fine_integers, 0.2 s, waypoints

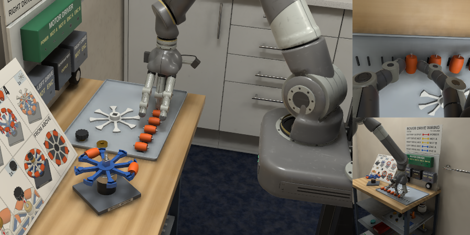R 459 -278 832, 1 9 -100, 6 99 9, 18, tips 0 -22 176, 30 124 157, 0 20 178, -30 123 158. Camera 221 1160 1640, 11 -85 -51, -99 -16 5
45950,-27825,83155,970,31331,1341,1824,0,-2187,17586,3034,12420,15749,0,1967,17779,-3034,12345,15759

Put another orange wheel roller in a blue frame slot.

45953,-27830,83189,971,31330,1341,216,0,-1085,17191,3034,11586,16429,0,324,17118,-3034,11577,16371
